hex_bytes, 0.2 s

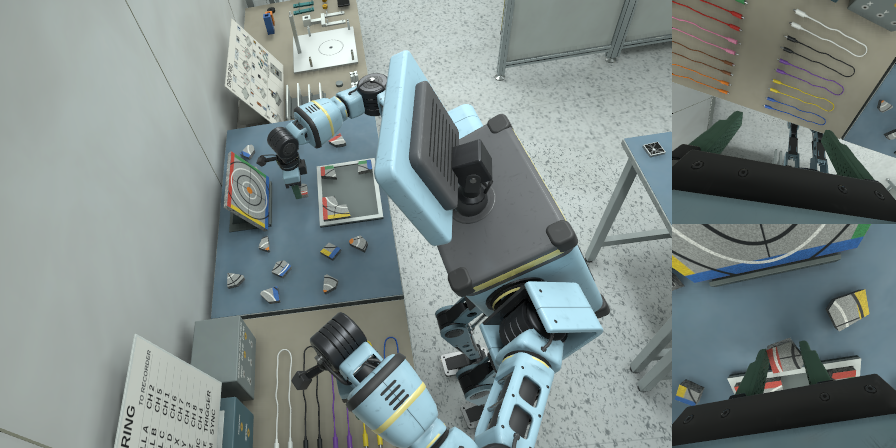R -310 1236 1042, -1 100 0, -11 0 99, 43. L -112 986 330, 1 100 0, -19 0 98, 110. Base. Camera 2158, -12 80 58, 99 15 0

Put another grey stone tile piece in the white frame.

70B8247C27EB810C81B29800800800800800800000800800800
